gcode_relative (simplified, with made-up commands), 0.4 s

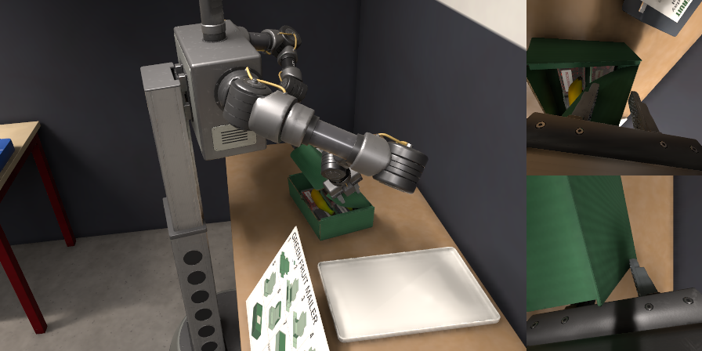R 406 -131 936, 42 33 -85, 89 3 45, 48. L 396 131 936, 44 -30 -85, 89 3 45, 47. Base. Camera -151 -1258 1835, 20 81 -55, 96 -27 -5

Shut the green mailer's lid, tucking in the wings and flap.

T1 G91 G1 X-4.7 Y-8.0 Z10.5 A-0.1 B0.1 C0.2 S87.6
T2 G91 G1 X0.0 Y0.0 Z0.0 A0.0 B0.0 C0.0 S46.4
